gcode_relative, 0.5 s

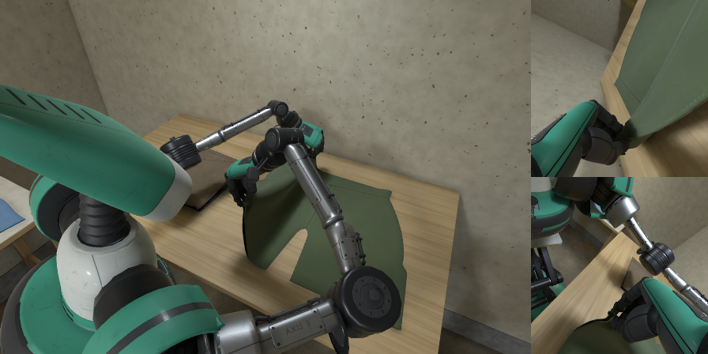R 377 74 206, -1 -2 -100, -42 91 -1, 0, tips 14 36 124, 22 51 126, 2 50 126, -13 47 122, -28 49 109. L 762 219 97, 39 17 -91, -41 91 0, 0, tips 16 -38 124, 21 -53 126, 4 -47 126, -12 -47 122, -28 -49 109. Base. Camera 69 -438 762, 46 62 -63, 80 -60 -1

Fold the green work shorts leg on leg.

T1 G91 G1 X0.3 Y-0.8 Z-0.1
T2 G91 G1 X0.0 Y0.0 Z0.0 A0.2 B0.0 C0.0 S0.0
M100 (base) 50.1 -111.1 -0.2
